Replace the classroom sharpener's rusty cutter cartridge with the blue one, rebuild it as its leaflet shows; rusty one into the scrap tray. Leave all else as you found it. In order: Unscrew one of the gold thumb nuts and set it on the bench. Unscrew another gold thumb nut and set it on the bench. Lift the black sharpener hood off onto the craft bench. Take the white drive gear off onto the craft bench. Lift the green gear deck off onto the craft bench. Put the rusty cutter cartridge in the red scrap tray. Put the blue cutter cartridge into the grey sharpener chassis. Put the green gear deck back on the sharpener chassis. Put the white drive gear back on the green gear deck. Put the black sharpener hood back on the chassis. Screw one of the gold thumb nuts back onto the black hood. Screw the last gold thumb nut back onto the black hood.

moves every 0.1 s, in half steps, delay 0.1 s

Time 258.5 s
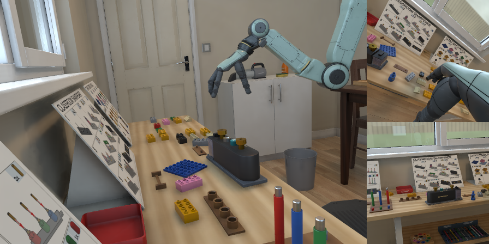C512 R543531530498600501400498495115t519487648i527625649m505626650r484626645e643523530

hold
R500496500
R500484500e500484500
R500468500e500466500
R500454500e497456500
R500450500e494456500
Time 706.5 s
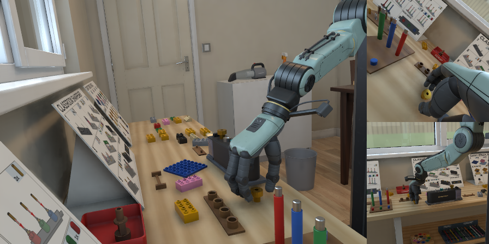C512 R534569396497600500408498462044t519525649i531587650m508587650r487549580e623476460

Rt500506500i500494500m500495500
Rt500505500i500494500m500495500
Rt500505500i500494500m500495500
Rt500505500i500493500m500495500
Rt500505500i500493500m500495500
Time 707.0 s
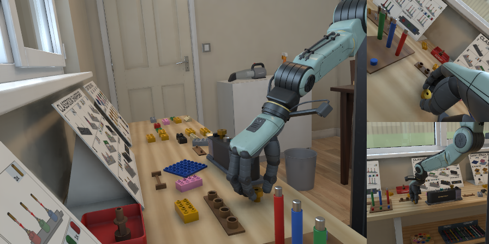C512 R534569396497600500408498462025t519533649i531577650m508579650r487549580e623476460

Rt500505500i500493500m500495500
Rt500500499i500499499m500495500
Rt501514496i499492497m500495498r500500498
Rt503529490i497486495m499489495r500500496
Rt504531489i497485495m499488494
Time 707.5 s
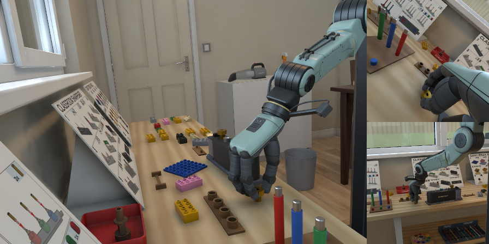C512 R534569396498600500408498462018t519536649i531572650m508575650r487549579e623476460

Rt503527491i497486495m499489495r500500496
Rt503526491r500500497
Ri498485495r500500497
Rm500489495r500501497
hold
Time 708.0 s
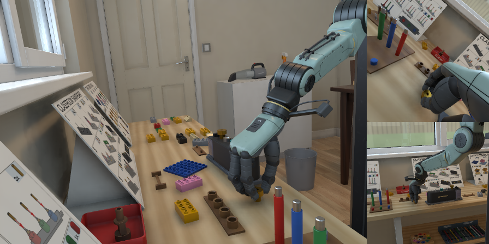C512 R534569396498600500408498462017t519537648i531572650m507574650r487549573e623476460

R500496500500498500500r500501497
R500490500
R500482500500496500500r500501497
R500474500500496500500
R500466503500488500500
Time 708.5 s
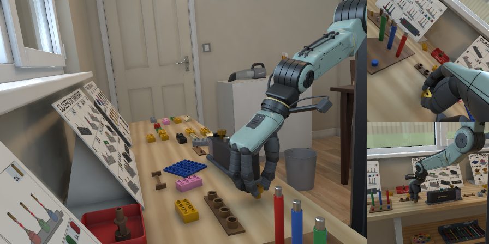C512 R534567396497600500409498460017t519537648i532572650m508574650r487551568e624476460

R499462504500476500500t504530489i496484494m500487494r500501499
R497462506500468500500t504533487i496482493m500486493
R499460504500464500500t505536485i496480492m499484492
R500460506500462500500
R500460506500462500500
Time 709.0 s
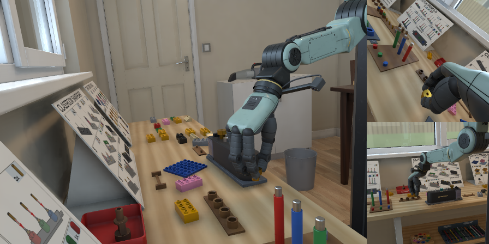C512 R534556397497600499422497437016t519538648i531572650m507574649r487552567e627477463

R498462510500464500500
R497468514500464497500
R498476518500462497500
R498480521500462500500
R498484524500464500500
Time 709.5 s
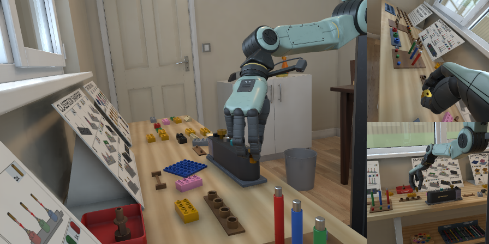C512 R534547401498600498449497414016t519538648i531572650m507574649r487552567e625477463

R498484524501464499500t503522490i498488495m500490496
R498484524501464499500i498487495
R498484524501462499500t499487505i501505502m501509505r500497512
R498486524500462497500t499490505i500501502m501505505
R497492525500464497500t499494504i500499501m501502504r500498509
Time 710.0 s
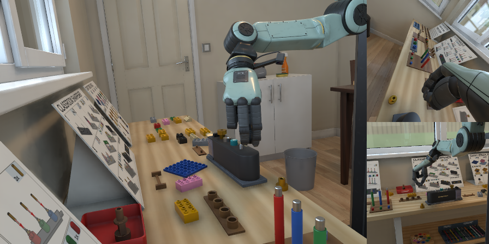C512 R534543407498600497483497402000t520551646i531566649m508567647r487549574e619476463

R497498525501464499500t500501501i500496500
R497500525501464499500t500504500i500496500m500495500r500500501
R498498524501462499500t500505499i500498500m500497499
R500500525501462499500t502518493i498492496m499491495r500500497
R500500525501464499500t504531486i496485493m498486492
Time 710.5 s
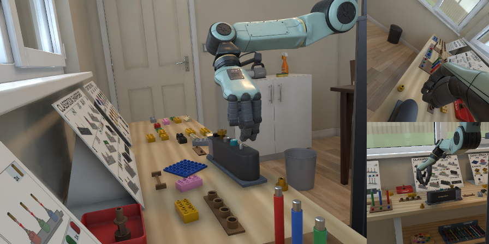C512 R534542414499600497518497402000t519550648i531562650m508563649r487548579e609474462

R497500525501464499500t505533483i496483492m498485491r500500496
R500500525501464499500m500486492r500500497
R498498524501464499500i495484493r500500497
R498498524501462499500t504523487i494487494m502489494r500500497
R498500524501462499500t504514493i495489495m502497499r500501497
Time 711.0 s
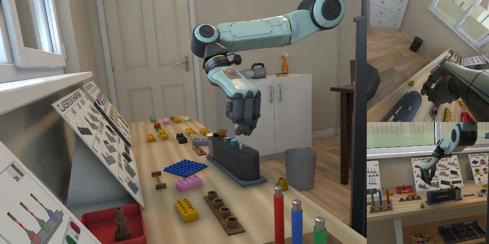C512 R534542421500600497551497414000t519569640i531558648m505552643r487548574e599471461

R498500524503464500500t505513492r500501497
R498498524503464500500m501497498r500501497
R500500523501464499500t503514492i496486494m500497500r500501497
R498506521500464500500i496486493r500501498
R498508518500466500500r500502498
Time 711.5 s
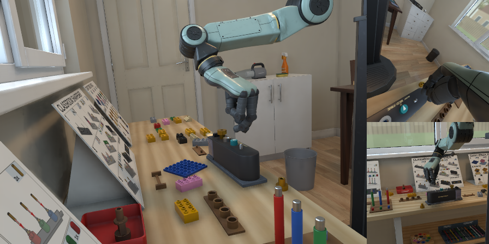C512 R534542428501600497578497437000t521568641i532558648m507551642r487550569e590467460

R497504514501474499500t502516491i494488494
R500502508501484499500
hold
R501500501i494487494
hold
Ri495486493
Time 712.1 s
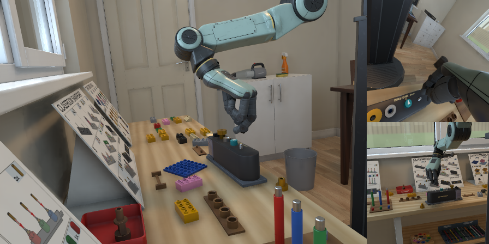C512 R533543431502600498587497451000t521568641i531559649m507551642r487552567e586465458

Rt503513492i497489495m500497499
Rt500495502i499506502m499494492r500500501
Rt497465510i495534506m499491474r500498504
Rt495436510i493552504m500496458r500499506
Rt499422507i492559500m501502456r500499506
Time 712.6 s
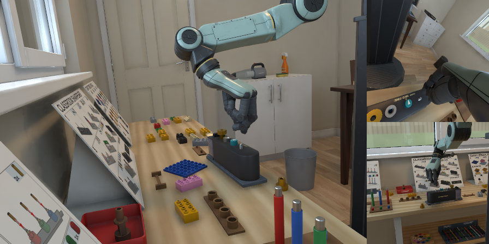C512 R533543431502600498587497451000t518568641i530565651m506549630r487551570e586465458

Rt496432502i492540495r500499507
Rt501472495i494517495r500499506
Rm501502497r500499505
Rr500499502
hold
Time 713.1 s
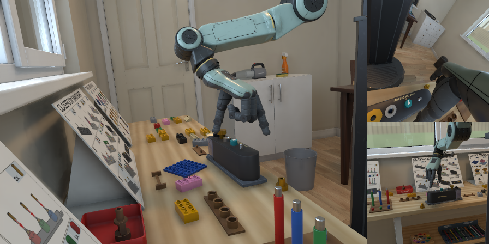C512 R533543431502600498587497451082t519488648i520625648m508552590r487549580e586465458

hold
Re503514500
Re507526502
Re507530502
Re504526501
R500500500
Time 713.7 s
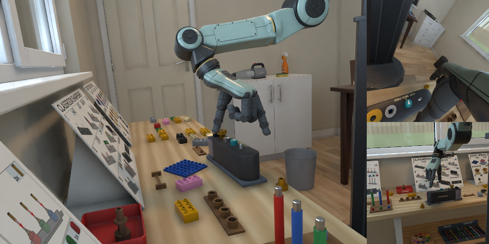C512 R534543431502600498587497451082t519487648i520625648m508553590r487548580e587469459

Re500508500
hold
hold
hold
hold
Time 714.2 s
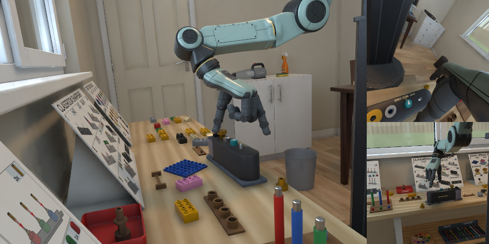C512 R534543431502600498587497451082t519487648i520625648m508553590r487548580e587472459

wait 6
R503500497500508500500t500505501i500494502
R506500492500518500500t500508501i500491502
R512502489500526500500t500510501i500490501
R514502486500534500500t500510500i500491500
R514500483500536500500t500510500i500491500
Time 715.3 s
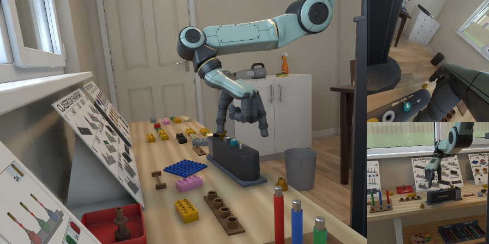C512 R535543430502600498581497441069t520496649i520615650m508553590r487548580e590473460

R514500483500536500500t500510500i500491500
R516502485499538501500t500510500i500490500
R514502483499538501500t500511500i500490500
R514502483500536500500t500510500i500490500
R513502485500536500500t500509500i500489500
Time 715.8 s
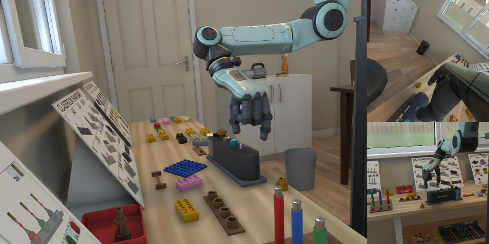C512 R539543425501600498555498416045t520512649i520600650m508553590r487548580e602478462

R516502485499536501500t500509500i500489500
R517502483497536503500t500509500i500494500
R519506482499536504500t500503500i500495500
R519510482501536507500t500503500
R520512481500536508500t500501499i500497499
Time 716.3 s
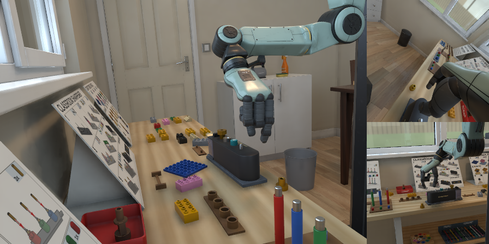C512 R543544420499600498523498403025t519525649i520586650m508553590r487548580e616482464

R520510481500536508500t501506499i501493499m500500498r500500498
R520510481500536508500t500502500i500499500m499500500r500500501
R519512479500536508500t500502500i500498500r500500501
R519512479500536508500t499499500i499503500m500500501r500500501
R520512481500536508500
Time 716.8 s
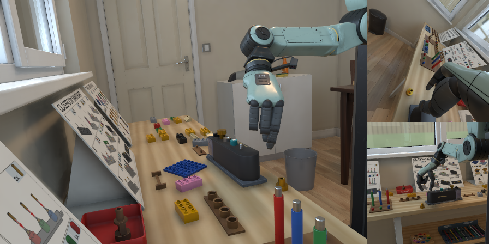C512 R547547414492600501488499401019t520529648i520582650m508552589r487548580e633483467

R520512481500536508500
R520512481501536510500
R520514481505532514500
R522518482510526519500
R520518483511522520500
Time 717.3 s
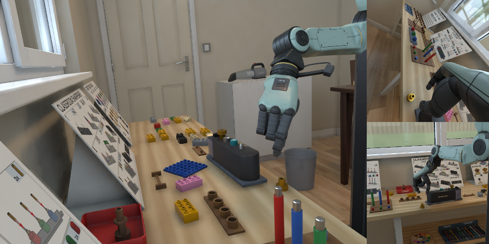C512 R552550409484598507455499411021t519528648i520584650m508553589r487548580e645482474

R519516485511520517500
R519514485510518516500
R514512486508516514500
R510510490505512511500
hold
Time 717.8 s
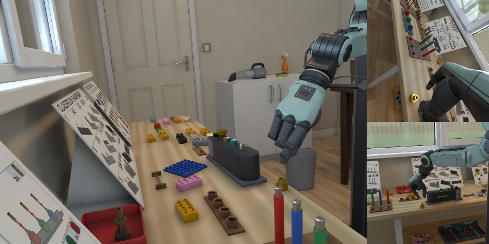C512 R556554406472594521439499421021t519528648i520584650m508553589r487548580e646482480

R501500499501500501500
R500500500
R500500500500500500500
hold
hold
R501506499506500506500
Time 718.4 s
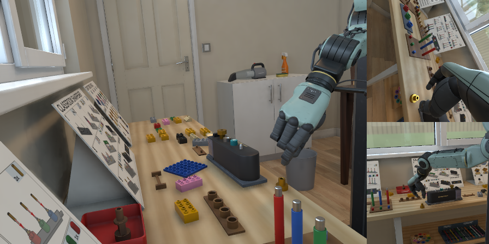C512 R556555405469592523437499422021t519528648i520584650m508553589r487548580e645482481

R503512497510500513500
R504516493514498520500
R506520492518498524500
R506522492521498527500
R506522492521498530500
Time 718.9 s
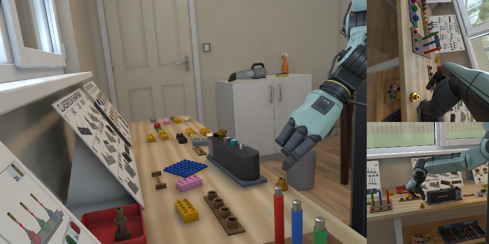C512 R557558404455582534438498421021t519528648i520584650m508553589r487548580e642482480

R506522492519498529500
R506524494521498527500
R503522494519500526500
R500522497515500522500
R493520504508498511500
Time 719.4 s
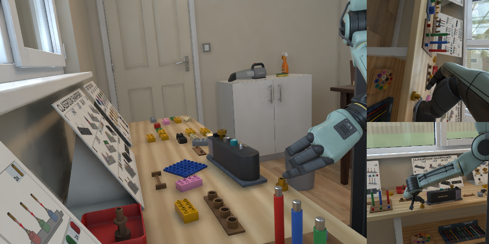C512 R557563403435560547440497420021t519528648i520584650m508553589r487548580e636483473

R487520510
R484520512500500500500
R483518514
R487514510
R493510507
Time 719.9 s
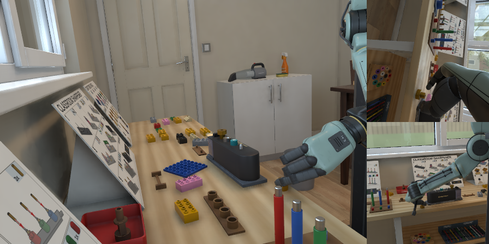C512 R553569406433557548440497420021t519528648i520584650m508553589r487548580e634483469

R497506503
hold
hold
R499502501
R499504501
hold
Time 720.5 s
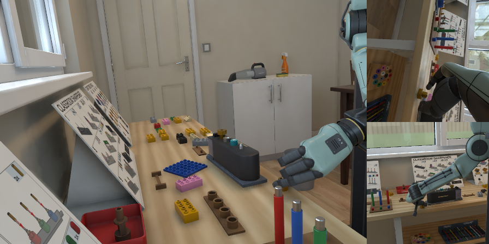C512 R552570407433557548440497420021t519528648i520584650m508553589r487548580e634483468

hold
R500500500
hold
Rt500501500i500499500
Rt500504500i500496500
hold
Rt500504500i500496500
Rt500503500i500496500
